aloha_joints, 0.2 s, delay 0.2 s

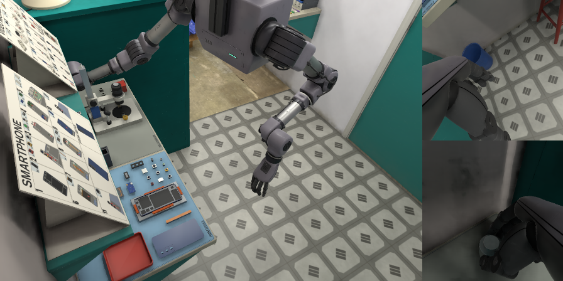R joints 22 33 43 6 -30 79, 544 -673 877, 48 12 -87, 25 -97 0, 29, tips 15 24 124, 22 67 125, 5 68 125, -11 40 63, -27 38 57. L joints -57 7 126 0 -51 0, 83 306 826, -33 10 -94, -94 7 34, 96, tips 15 12 123, 26 -105 124, 5 -106 125, -16 -106 122, -40 -102 103. Torso joints 569. Base. Camera 794 648 1857, -50 -46 -73, -72 69 5
[-1.002, 0.123, 2.200, -0.005, -0.896, 0.000, 1.00, 0.015, 0.012, 0.123, 0.026, -0.105, 0.124, 0.005, -0.106, 0.125, -0.016, -0.106, 0.122, -0.040, -0.102, 0.103, 0.381, 0.576, 0.752, 0.108, -0.517, 1.371, 0.30, 0.015, 0.024, 0.124, 0.022, 0.067, 0.125, 0.005, 0.068, 0.125, -0.011, 0.040, 0.063, -0.027, 0.038, 0.057, 0.569, 0.000, 0.000, 0.000]

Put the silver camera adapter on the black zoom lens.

[-1.002, 0.123, 2.200, -0.005, -0.897, 0.000, 1.00, 0.015, 0.012, 0.123, 0.026, -0.105, 0.124, 0.005, -0.106, 0.125, -0.016, -0.106, 0.122, -0.040, -0.102, 0.103, 0.088, 0.740, 1.171, 0.160, -0.788, 1.442, 0.14, 0.017, 0.046, 0.118, 0.021, 0.055, 0.122, 0.005, 0.058, 0.122, -0.011, 0.040, 0.058, -0.027, 0.038, 0.054, 0.569, 0.000, 0.000, 0.000]
